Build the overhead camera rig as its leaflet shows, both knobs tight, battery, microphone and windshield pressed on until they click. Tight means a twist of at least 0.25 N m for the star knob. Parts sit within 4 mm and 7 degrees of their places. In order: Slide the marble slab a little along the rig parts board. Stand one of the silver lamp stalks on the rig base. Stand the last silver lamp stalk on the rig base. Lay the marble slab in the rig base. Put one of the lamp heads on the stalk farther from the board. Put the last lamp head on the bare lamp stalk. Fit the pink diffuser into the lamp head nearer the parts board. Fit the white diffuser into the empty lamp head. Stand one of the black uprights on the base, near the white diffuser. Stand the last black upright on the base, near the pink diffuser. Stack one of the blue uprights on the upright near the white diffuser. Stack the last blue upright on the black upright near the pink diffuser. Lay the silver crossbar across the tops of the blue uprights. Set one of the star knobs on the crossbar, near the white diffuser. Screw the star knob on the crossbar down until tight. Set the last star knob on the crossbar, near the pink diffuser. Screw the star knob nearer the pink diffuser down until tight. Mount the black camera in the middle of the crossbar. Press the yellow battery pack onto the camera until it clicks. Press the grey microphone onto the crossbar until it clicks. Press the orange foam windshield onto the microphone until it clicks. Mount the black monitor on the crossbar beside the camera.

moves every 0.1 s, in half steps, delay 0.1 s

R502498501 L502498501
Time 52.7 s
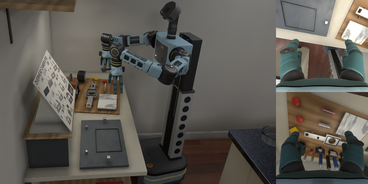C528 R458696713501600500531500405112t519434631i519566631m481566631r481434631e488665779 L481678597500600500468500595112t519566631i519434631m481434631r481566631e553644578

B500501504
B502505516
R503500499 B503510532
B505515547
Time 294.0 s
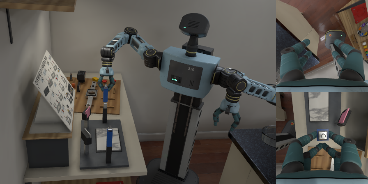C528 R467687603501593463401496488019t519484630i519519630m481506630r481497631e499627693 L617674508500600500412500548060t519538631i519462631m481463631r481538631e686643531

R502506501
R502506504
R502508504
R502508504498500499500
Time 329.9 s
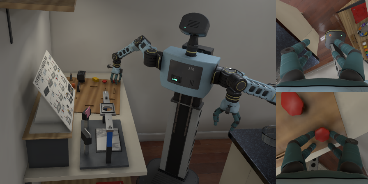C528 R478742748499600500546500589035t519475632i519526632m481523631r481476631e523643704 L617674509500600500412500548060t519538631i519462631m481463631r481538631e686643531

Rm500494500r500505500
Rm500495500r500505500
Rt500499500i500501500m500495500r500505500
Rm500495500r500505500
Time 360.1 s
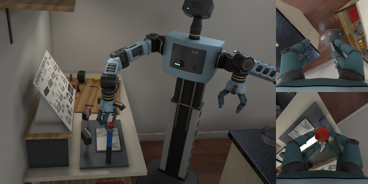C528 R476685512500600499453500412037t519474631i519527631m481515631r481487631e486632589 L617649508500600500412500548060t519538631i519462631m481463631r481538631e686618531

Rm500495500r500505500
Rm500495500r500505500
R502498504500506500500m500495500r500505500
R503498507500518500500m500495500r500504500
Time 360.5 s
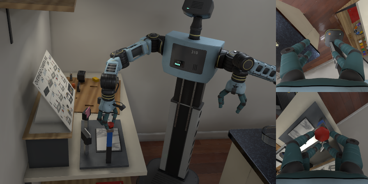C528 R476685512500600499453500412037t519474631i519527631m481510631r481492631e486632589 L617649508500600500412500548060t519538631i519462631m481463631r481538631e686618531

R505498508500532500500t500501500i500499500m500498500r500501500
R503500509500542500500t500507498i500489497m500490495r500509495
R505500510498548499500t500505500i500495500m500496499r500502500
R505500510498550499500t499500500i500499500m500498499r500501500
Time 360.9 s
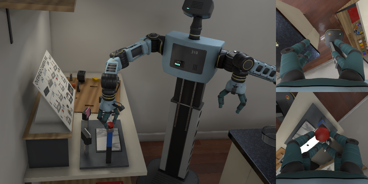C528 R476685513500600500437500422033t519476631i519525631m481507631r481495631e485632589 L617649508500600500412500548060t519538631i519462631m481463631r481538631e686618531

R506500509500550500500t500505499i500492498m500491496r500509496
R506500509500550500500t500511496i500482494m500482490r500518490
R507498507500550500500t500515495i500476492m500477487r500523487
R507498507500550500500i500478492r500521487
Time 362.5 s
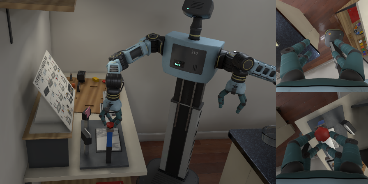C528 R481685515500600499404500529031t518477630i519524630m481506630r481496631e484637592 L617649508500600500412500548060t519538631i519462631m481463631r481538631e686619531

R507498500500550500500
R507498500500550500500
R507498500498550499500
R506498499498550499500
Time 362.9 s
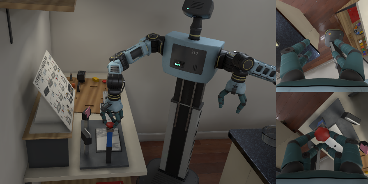C528 R483685514499600500417500555031t518477630i519524630m481506630r481496631e485637591 L617649508500600500412500548060t519538631i519462631m481463631r481538631e686618531

R506498499498550499500
R507498497500550500500t501514496i499478492
R507498497500550500500i499478492
R505498496500550500500i499478492
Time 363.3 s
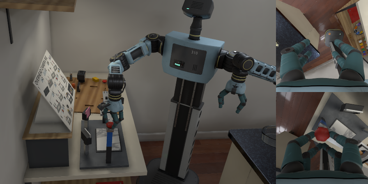C528 R484686513500600500436500577031t518477630i519524630m481506630r481496631e486638590 L617649508500600500412500548060t519538631i519462631m481463631r481538631e686618531

R504498498500550500500i499478492
R502498497500550500500i499478492
R502496497500550500500i499478492
R502496497500550500500i499478492
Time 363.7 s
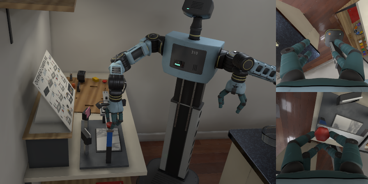C528 R484686512500600500462500592031t519477630i519524630m481506630r481496631e488638589 L617649508500600500412500548060t519538631i519462631m481463631r481538631e686618531

R502498497500550500500i499478492
R502498497500550500500i499478492
R502498497500550500500i499478492
R501498496500548500500i499478492e515504488
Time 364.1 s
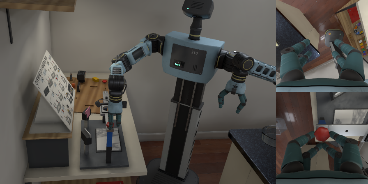C528 R485685511500600500486500599031t519477630i519524630m481506630r481496631e489638587 L617649508500600500412500548060t519538631i519462631m481463631r481538631e686618531

R501498496499550502500i499478492
R499498497499550502500i499478492
R498496496500550500500i499478492
R498498496500550500500
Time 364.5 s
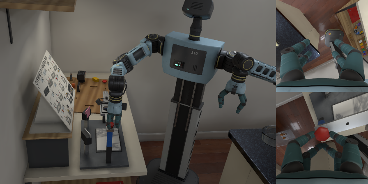C528 R485685509500600500519500598031t519477630i519524630m481506630r481496631e491638586 L617649508500600500412500548060t519538631i519462631m481463631r481538631e686619531

R498496496500550500500
R497498498499550502500
R497496498500550500500
R497498498500550500500
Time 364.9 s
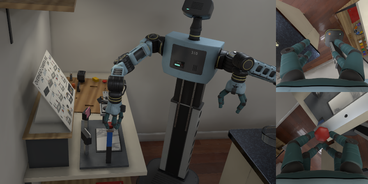C528 R484685508500600500547500588031t519477630i519524630m481506630r481496631e492638584 L617649508500600500412500548060t519538631i519462631m481463631r481538631e686619531

R497498498500550500500
R496498499500550500500
R496498499500550500500
R496498499500550500500
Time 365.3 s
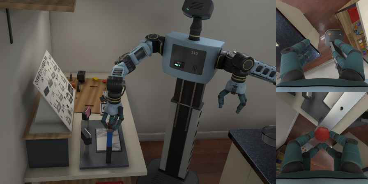C528 R484685507500600500570499571031t519477630i519524630m481506630r481496631e494637583 L617649508500600500412500548060t519538631i519462631m481463631r481538631e686619531

R496498499500550500500
R493496500499550502500
R492496502499550502500
R492496502500550500500
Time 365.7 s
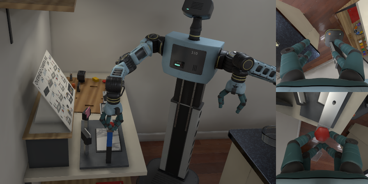C528 R482685506500600500588500547031t519477630i519524630m481506630r481496631e495636582 L617649508500600500412500548060t519538631i519462631m481463631r481538631e686619531

R493498503500550500500
R493498503500550500500
R493496503500550500500
R493496503500550500500
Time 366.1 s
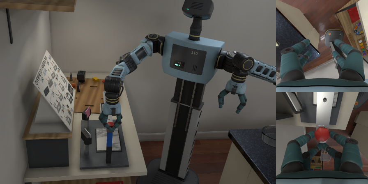C528 R481686506500600500598500520031t519477630i519524630m481506630r481496631e495636581 L617649508500600500412500548060t519538631i519462631m481463631r481538631e686619531

R492496505500550500500
R494498506500550500500
R493498507500550500500
R493498507500550500500
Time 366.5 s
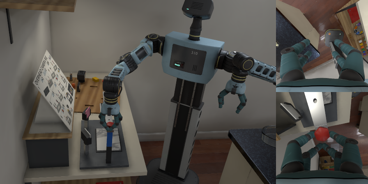C528 R480686505501600500600499490031t519477630i519524630m481506630r481496631e496635581 L617649508500600500412500548060t519538631i519462631m481463631r481538631e686619531

R493498507500550500500
R493498507500550500500
R495498508500550500500
R495498508500550500500
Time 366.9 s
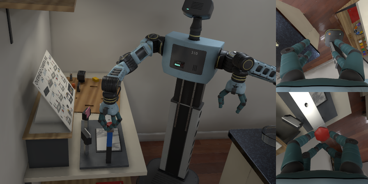C528 R478686506501600500592499462031t519477630i519524630m481506630r481496631e496635581 L617649508500600500412500548060t519538631i519462631m481463631r481538631e686619531

R495496508500550500500e507502497
R495496508500550500500
R496498509500550500500
R495498511500550500500
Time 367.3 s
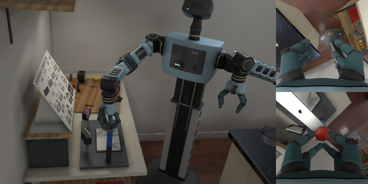C528 R477685506501600500577500437031t519477630i519524630m481506630r481496631e496636581 L617649508500600500412500548060t519538631i519462631m481463631r481538631e686619531

R497498512500548500500
R498496511500544500500
R499496509500534500500
hold
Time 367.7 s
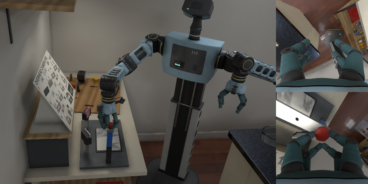C528 R476685507500600500557500418031t519477630i519524630m481506630r481496631e495637582 L617649508500600500412500548060t519538631i519462631m481463631r481538631e686619531

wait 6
R502494504
hold
hold
hold
Rt500507498i500488497m500489495r500511495
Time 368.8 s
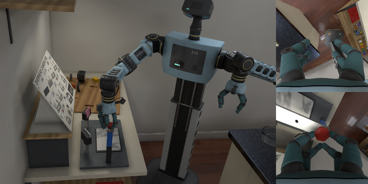C528 R476685507500600500553500415031t519477630i519524630m481506630r481496631e495637582 L617649508500600500412500548060t519538631i519462631m481463631r481538631e686619531

R503496507t500501500i500501500m500499500r500499500
Rt500498500i500502500m500502500r500498500
Rt500496500i500504500m500504500r500496500
Rt500489500i500510500m500516500r500485500
Rt500484500i500514500m500525500r500474500
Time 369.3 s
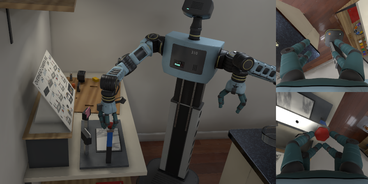C528 R477685508500600500553500415038t519473631i519527631m481509631r481492631e495638582 L617649508500600500412500548060t519538631i519462631m481463631r481538631e686619531

Rt500489500i500509500m500523500r500476500
Rt500498500i500501500
Rt500504500
hold
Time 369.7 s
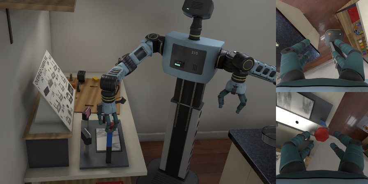C528 R477685508501600500553500415058t519462631i519536631m481532631r481468631e495638582 L617649508500600500412500548060t519538631i519462631m481463631r481538631e686619531

hold
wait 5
R498500503
hold
hold
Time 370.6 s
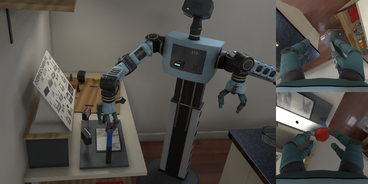C528 R476685508501600500553500415053t519465631i519535631m481534631r481466631e495637582 L617649508500600500412500548060t519538631i519462631m481463631r481538631e686619531

hold
R501500503500486500500
R503500499500470500500
R507498497500448500500
R508498495500428500500
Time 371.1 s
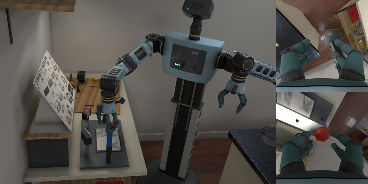C528 R476685507501600500558500419053t519465631i519535631m481534631r481466631e495637582 L617649508500600500412500548060t519538631i519462631m481463631r481538631e686619531

R510498495498408499500
R512498496498396499500
R514498497497388501500
R516498498499384502500
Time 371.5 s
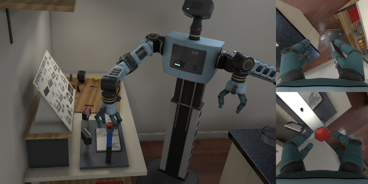C528 R478685506501600500585499448053t519465631i519534631m481534631r481466631e496635581 L617649508500600500412500548060t519538631i519462631m481463631r481538631e686619531

R518500502499382502500
R518500505500382500500
R518500509500384500500
R517498511500384500500e496510507
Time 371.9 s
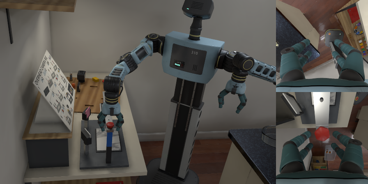C528 R481685505500600500598500522053t519465631i519534631m481534631r481466631e496635581 L617649508500600500412500548060t519538631i519462631m481463631r481538631e686619531

R515498514500382500500
R512498515500382500500
R510500518500382500500
R509500520500384500500
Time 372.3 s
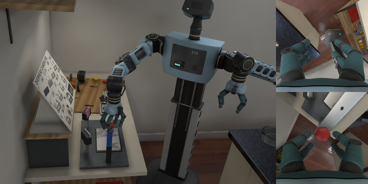C528 R483685507500600500562500579053t519465631i519534631m481534631r481466631e494637583 L617649508500600500412500548060t519538631i519462631m481463631r481538631e686619531

R505500522500384500500
R504500524500384500500
R499498523498382499500
R496500521500382500500
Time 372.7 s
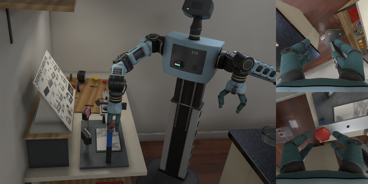C528 R485685510499600500498500600053t519465631i519534631m481534631r481466631e490638586 L617649508500600500412500548060t519538631i519462631m481463631r481538631e686619531

R492498519500382500500
R491500518500384500500
R489498517500384500500
R486500515500384500500e492498509
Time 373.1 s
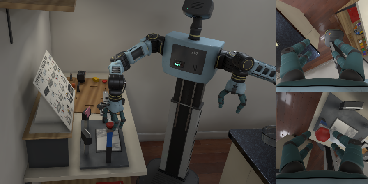C528 R483685513499600499434500576053t519465631i519534631m481534631r481466631e487637589 L617649508500600500412500548060t519538631i519462631m481463631r481538631e686619531

R482500512500382500500
R482500510500382500500
R481500507500382500500
R482498502500384500500
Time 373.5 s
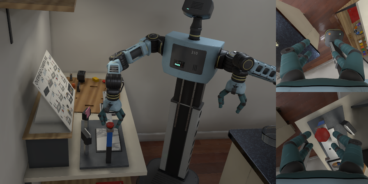C528 R481686514500600499401500517053t519465631i519534631m481534631r481466631e485636591 L617649508500600500412500548060t519538631i519462631m481463631r481538631e686619531

R481498500500384500500
R482498495500384500500
R484500495500392500500
R488498492499404502500
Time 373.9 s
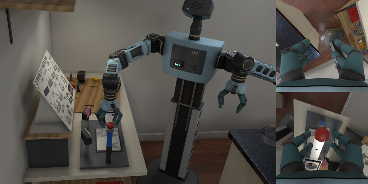C528 R478686514500600499409500458053t519465631i519534631m481534631r481466631e484634590 L617649508500600500412500548060t519538631i519462631m481463631r481538631e686619531

R492498495499424502500
R495498497499444502500
R497498501500466500500
hold
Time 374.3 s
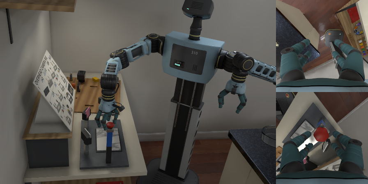C528 R476686512500600499447499415053t519465631i519534631m481534631r481466631e486632589 L617649508500600500412500548060t519538631i519462631m481463631r481538631e686619531

hold
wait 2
Rt500503500i500496500m500496500r500504500
Rt500508499i500488498m500488498r500512498
R501498506t500505500i500495500m500495500r500505500
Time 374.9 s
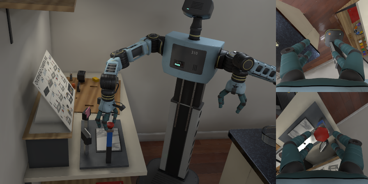C528 R476686512500600500453500412052t519466631i519534631m481534631r481467631e486632588 L617649508500600500412500548060t519538631i519462631m481463631r481538631e686619531

Rt500505500i500495500m500495500r500505500
Rt500504501i500497501m500496501r500504501
Ri500496500
Rt500504500i500496500m500495500r500505500
